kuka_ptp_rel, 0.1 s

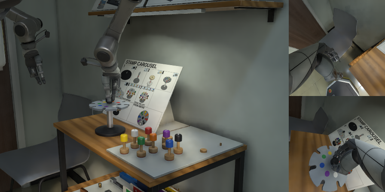R joints 100 29 -115 101 -136 28 -97, 545 41 945, 0 0 -100, 69 72 0, 20, tips 16 32 134, 26 69 135, 7 67 135, -11 46 60. L joints 67 100 -92 131 -112 59 -43, 392 374 1000, 9 -50 -86, -20 -86 47, 49, tips 13 -18 134, 26 -84 136, 7 -84 136, -11 -43 72. Torso joints 828. Base. Camera -112 -1048 1238, 59 77 -22, 79 -61 -1

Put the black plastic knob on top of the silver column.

R: PTP_REL {A1 -1.02, A2 -1.49, A3 2.37, A4 0.43, A5 1.22, A6 9.59, A7 7.94}
R: GRIP(4.5)
R: SET_thumb({thumb_x 0.9, thumb_y 1.4, thumb_z -1.0})
R: SET_index({index_x -0.1, index_y 0.0, index_z -1.0})
L: PTP_REL {A1 0.08, A2 0.18, A3 0.03, A4 0.02, A5 0.20, A6 0.00, A7 -0.21}
L: GRIP(49.0)
SET_torso({t1 -1.2})
